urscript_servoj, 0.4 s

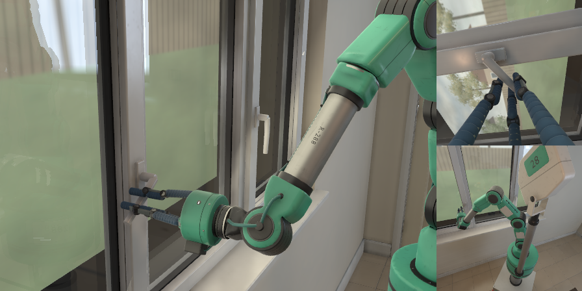R joints -14 15 20 108 -117 72 24, 835 -60 1335, 72 -70 1, -38 -40 -83, 26. Torso joints 200. Camera 1000 962 1752, -31 -91 -28, -95 32 2
servoj([-0.2425, 0.2661, 0.3520, 1.8778, -2.0336, 1.2531, 0.4135])
rq_move(204)
set_torso([0.200])

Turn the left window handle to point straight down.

servoj([-0.2281, 0.2854, 0.3496, 1.9093, -2.0562, 1.2715, 0.1270])
rq_move(255)
